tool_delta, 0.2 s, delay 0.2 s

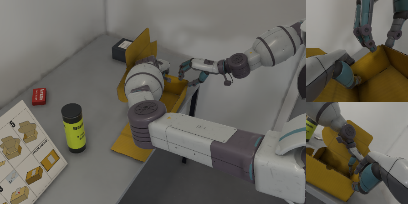R 190 893 1213, -47 86 20, -79 -52 34, 29, tips 21 33 153, 30 82 155, 6 83 155. L 78 953 1279, 2 96 27, -39 26 -88, 6, tips 22 -46 152, 30 -72 153, 6 -73 153. Base. Camera 1810, 3 65 76, 100 -4 0

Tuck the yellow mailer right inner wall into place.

R500509507500500500499t500501500m500500500 L501500500500500500494t501492498i499507499m501505500 B500500500
